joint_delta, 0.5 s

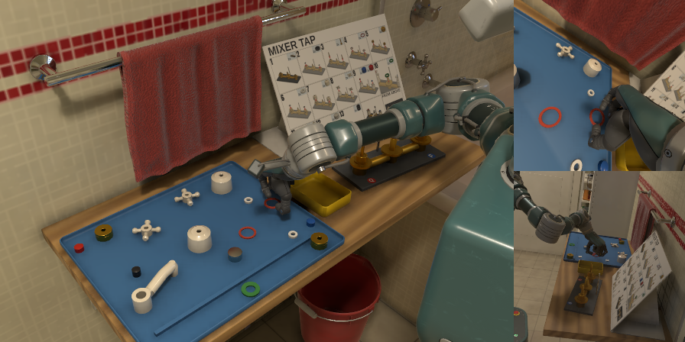R joints 61 59 -77 120 -146 86 -89, 506 -218 28, 0 0 -100, 88 -47 0, 19, tips 17 21 107, 18 66 108, 6 44 65, -10 41 58, -21 40 53. Torso joints 630. Base. Camera 49 486 698, 48 -67 -57, -81 -58 1

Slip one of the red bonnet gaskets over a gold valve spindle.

R509502506506511510495485t500502499i500496498m500500499r500500500l500500500
